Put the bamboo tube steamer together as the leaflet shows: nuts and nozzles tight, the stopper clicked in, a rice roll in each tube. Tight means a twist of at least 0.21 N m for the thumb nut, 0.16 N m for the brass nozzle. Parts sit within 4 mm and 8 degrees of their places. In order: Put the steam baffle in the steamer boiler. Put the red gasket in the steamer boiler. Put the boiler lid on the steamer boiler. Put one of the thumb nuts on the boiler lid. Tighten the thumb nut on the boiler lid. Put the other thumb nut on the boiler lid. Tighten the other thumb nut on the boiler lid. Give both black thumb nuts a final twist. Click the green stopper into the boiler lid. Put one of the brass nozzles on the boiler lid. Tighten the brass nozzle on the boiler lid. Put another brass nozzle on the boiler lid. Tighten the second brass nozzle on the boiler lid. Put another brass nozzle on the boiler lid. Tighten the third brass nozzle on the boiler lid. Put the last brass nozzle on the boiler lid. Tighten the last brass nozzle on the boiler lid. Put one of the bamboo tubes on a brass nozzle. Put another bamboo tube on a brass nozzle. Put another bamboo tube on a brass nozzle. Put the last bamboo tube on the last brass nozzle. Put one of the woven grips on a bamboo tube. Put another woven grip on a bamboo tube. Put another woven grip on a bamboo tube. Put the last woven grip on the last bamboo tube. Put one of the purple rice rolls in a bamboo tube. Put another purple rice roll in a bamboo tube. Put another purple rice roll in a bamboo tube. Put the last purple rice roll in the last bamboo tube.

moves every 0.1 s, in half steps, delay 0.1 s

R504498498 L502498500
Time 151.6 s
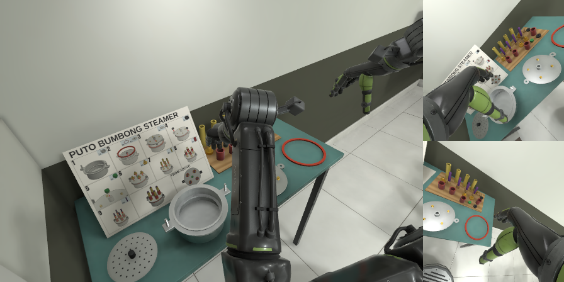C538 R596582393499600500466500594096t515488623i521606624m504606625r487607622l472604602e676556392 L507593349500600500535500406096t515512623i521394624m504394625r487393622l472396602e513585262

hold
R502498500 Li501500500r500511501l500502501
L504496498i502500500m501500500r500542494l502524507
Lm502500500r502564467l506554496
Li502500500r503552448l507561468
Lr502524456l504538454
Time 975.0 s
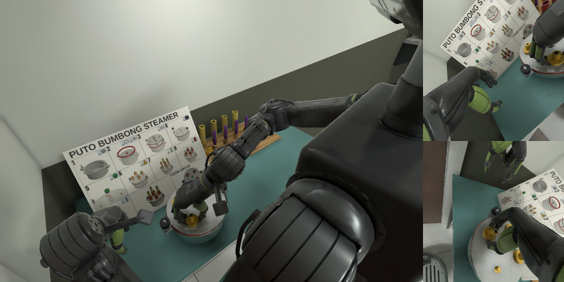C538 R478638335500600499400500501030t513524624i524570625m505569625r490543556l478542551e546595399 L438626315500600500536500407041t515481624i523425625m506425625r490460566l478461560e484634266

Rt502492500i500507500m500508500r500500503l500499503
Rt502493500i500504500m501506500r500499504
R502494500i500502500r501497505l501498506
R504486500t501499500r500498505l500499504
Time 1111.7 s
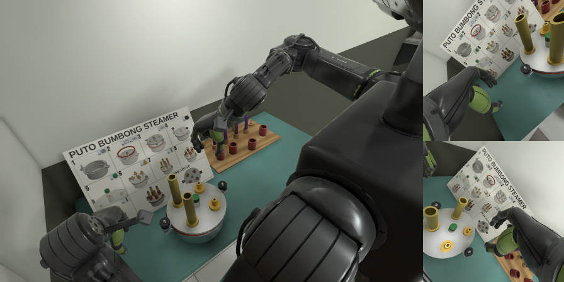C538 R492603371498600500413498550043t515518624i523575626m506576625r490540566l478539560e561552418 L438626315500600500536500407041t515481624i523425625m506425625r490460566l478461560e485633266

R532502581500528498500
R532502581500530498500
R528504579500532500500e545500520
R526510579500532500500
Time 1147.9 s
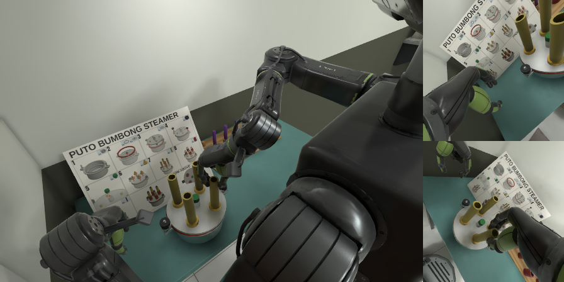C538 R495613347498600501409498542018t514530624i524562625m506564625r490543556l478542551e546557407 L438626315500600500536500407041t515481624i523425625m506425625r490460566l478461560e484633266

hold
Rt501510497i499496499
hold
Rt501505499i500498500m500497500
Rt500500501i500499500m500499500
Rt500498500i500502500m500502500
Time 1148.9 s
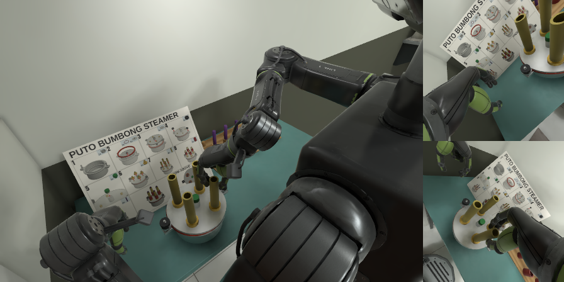C538 R495614347499600502409498542028t514525624i524567625m506569626r490542556l478542551e546557407 L438626315500600500536500407041t515481624i523425625m506425625r490460566l478461560e484633266

Ri499503500r500499504l501498504
Rr500500503l500499506
Rr500500502
Rr500500502l500500503
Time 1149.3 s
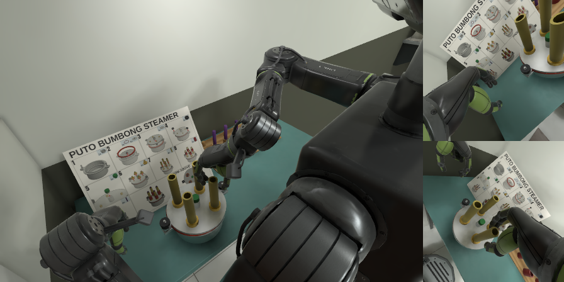C538 R495614347499600502409498542043t515518624i524576625m506576626r490540562l479539556e546557407 L438626315500600500536500407041t515481624i523425625m506425625r490460566l478461560e484633266

Rr500500502
Rr500500502
Rr500500502
Rr500500502
R504494500
R504488500
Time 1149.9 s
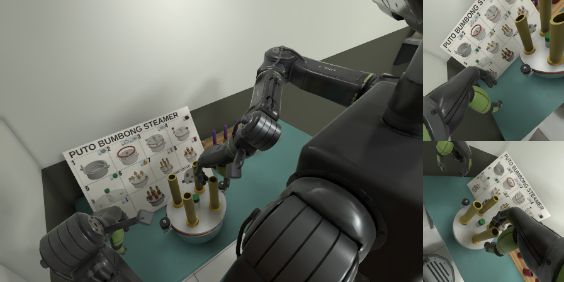C538 R495614347499600502409498542043t515518624i523576625m506576626r490540566l478539559e546557407 L438626315500600500536500407041t515481624i523425625m506425625r490460566l478461560e484633266

R504480502
R504474500
R504468500
R504464502
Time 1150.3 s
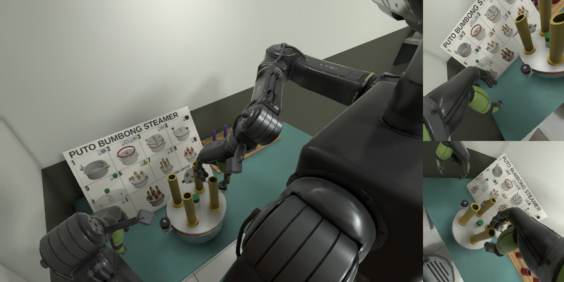C538 R495609347499600502409498542043t515518624i523576625m506576626r490540566l478539559e547555407 L438626315500600500536500407041t515481624i523425625m506425625r490460566l478461560e484633266

R507464514
R509470532
R511480556498502502500t500499500i500501500m500501500
R516492575498504500500
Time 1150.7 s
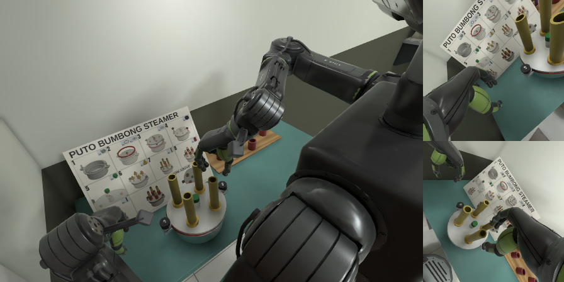C538 R496603351498600502409498542043t515518624i523576625m506576626r490540566l478539559e550552409 L438626315500600500536500407041t515481624i523425625m506425625r490460566l478461560e484633266

R518502585498504500500t500498500i500502500m500502500e570504551
R516508585498504500500
R514508585498504500500t500498500i500502500m500502500
R514508585498504500500
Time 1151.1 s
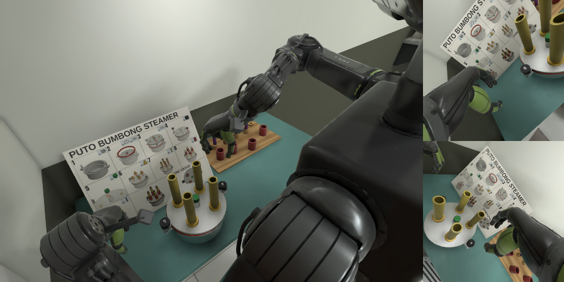C538 R499604370498600500411499545047t515516624i523578625m506578626r490540566l478539559e565553420 L438625315500600500536500407041t515481624i523425625m506425625r490460566l478461560e484633266

R514512585500504500500t500498500
R514516583500504500500t500499500i500501500
R510522580500504500500
R503532574500504500500
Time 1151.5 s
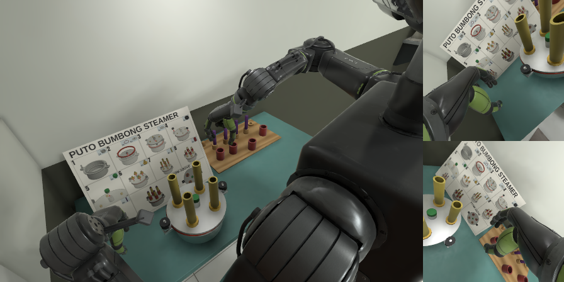C538 R501607388499600499412499547049t515515624i524579625m506579626r490540566l478539559e580557427 L438625315500600500536500407041t515481624i523425625m506425625r490460566l478461560e484633266

R501542570500504500500e539524510
R503548566500504500500
R503548568
R505550568500504502500
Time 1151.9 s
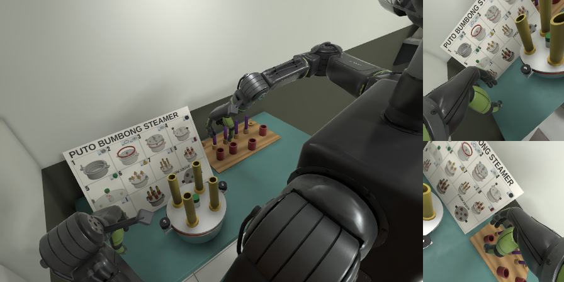C538 R501617403499600499413500549050t515515624i524579625m506579626r490540566l478539559e589562430 L438625315500600500536500407041t515481624i523425625m506425625r490460566l478461560e485633266

R505550568500504502500
R501552566500504500500
R497552554e506520500
R496548534
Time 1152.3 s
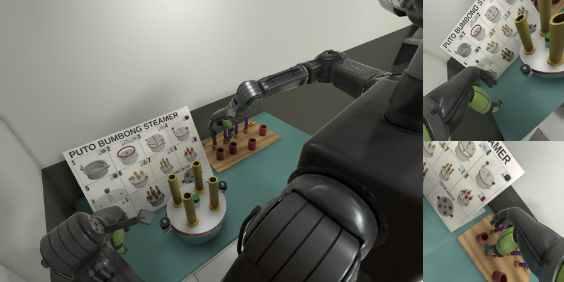C538 R501628418499600499414500552050t515515624i524579625m506579626r490540566l478539559e595569430 L438625315500600500536500407041t515481624i523425625m506425625r490460566l478461560e485633266

R497546520
R497544512
R498540506
R500528504
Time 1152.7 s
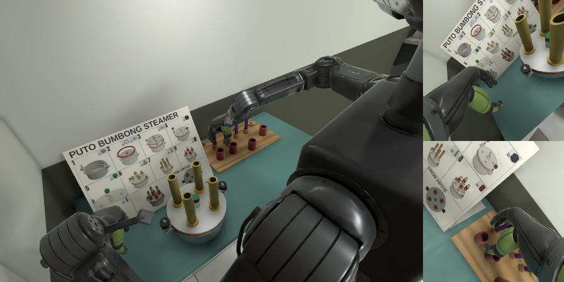C538 R500639422499600499414500552050t515515624i524579625m506579626r490540566l478539559e594574430 L438625315500600500536500407041t515481624i523425625m506425625r490460566l478461560e485633266

R502520502
R502516500
R500514498
R500510498
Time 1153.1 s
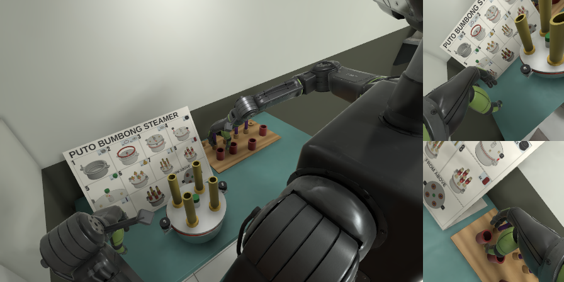C538 R500643422499600499414500552050t515515624i524579625m506579626r490540566l478539559e594577429 L438625315500600500536500407041t515481624i523425625m506425625r490460566l478461560e485633266

R502504500
R502500500
hold
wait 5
R504502500
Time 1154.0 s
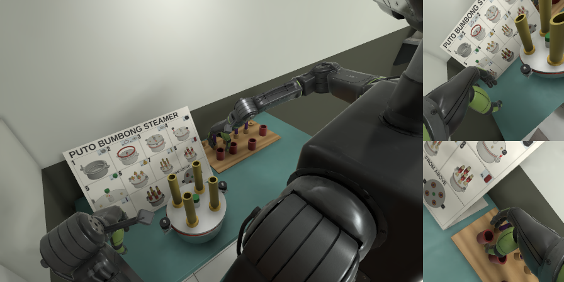C538 R500645422499600499414500552050t515515624i524579625m506579626r490540566l478539559e594578429 L438625315500600500536500407041t515481624i523425625m506425625r490460566l478461560e485633266

R504508502
R504516502e498502500
R504518500
R504518500
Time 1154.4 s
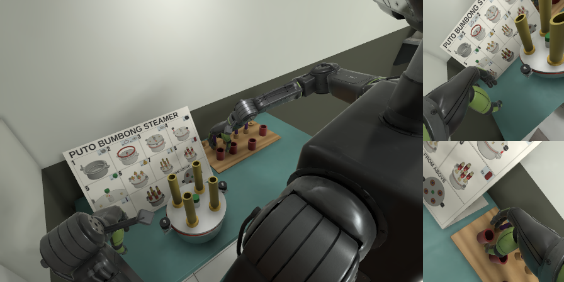C538 R500647423499600499414500552050t515515624i524579625m506579626r490540566l478539559e594578429 L438626315500600500536500407041t515481624i523425625m506425625r490460566l478461560e484634266

R502516500
R502512498
R502506498
R502502500
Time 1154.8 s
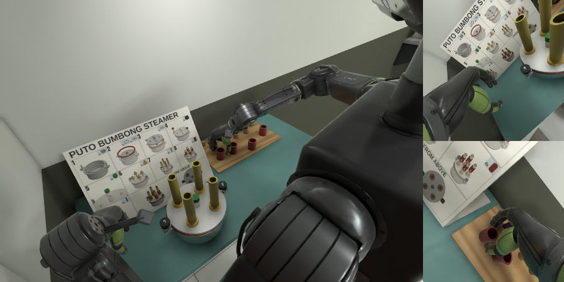C538 R500651423499600499414500552050t515515624i524579625m506579626r490540566l478539559e593580429 L438625315500600500536500407041t515481624i523425625m506425625r490460566l478461560e484634266

hold
hold
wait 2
Rt500512500i500488500m500488500
hold
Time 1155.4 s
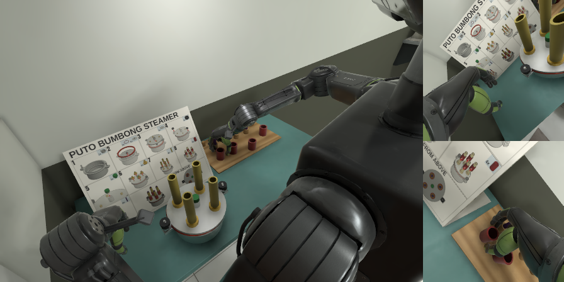C538 R500651423499600499414500552049t515515624i524579625m506579626r490540566l478539559e593580429 L438625315500600500536500407041t515481624i523425625m506425625r490460566l478461560e484634266

Rt500512500i500488500m500489500
Rt500503500i500499500m500499499
Rt501507498i500499499m500498498r500500498l501500498
Rt501510498i499498499m500497498r500500497
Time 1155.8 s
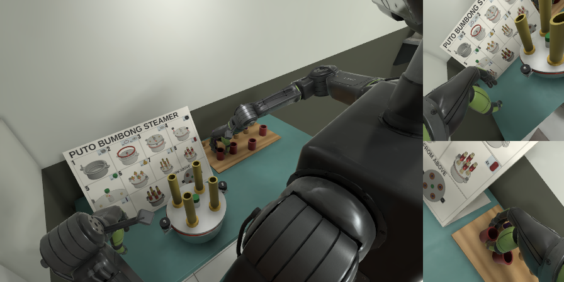C538 R500651423499600499414500552032t515523625i524569626m506570626r490540566l478539559e593580429 L438625315500600500536500407041t515481624i523425625m506425625r490460566l478461560e484634266

Rt501508498l501501497
Rt500509498i499494499m500493498r500500497
Rr500500497l500500498
Rr500500497l500500498
Rt500510498m500494499r500500497l500500498
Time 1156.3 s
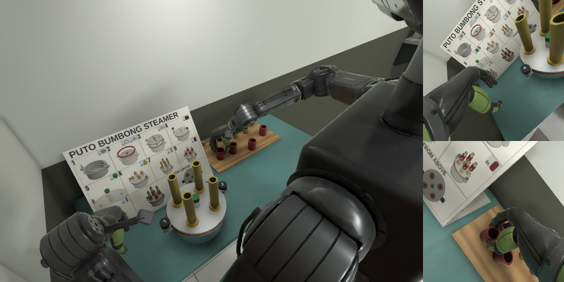C538 R500651423499600499414500552030t515524624i523569625m506569625r490540562l479540556e593580429 L438625315500600500536500407041t515481624i523425625m506425625r490460566l478461560e484634266

hold
Rr500501497l500501498
R502494500
R504484500
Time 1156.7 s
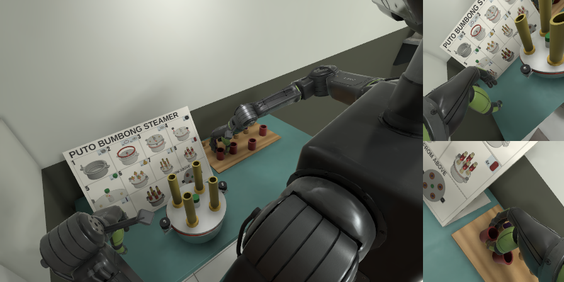C538 R500651423499600499414500552030t515524624i523569625m506569626r491540559l479540553e593580429 L438625315500600500536500407041t515481624i523425625m506425625r490460566l478461560e484634266

R504472500r499501499l500501498
R504464498
R504458496
R504454496r500501499
